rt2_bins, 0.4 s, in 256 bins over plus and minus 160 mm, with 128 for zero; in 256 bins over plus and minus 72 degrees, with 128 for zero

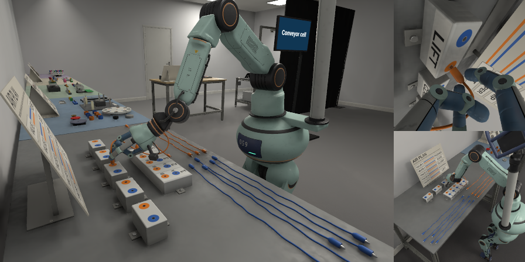R 653 -25 80, 75 -34 -57, 57 -11 81, 26, tips 0 28 103, 15 8 146, -15 9 147. Base. Camera 826 714 390, -53 -79 -30, -83 55 1

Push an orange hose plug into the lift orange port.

0 128 128 128 128 128 128 233 128 128 128 109 117 117 142 120 122 128 128 128
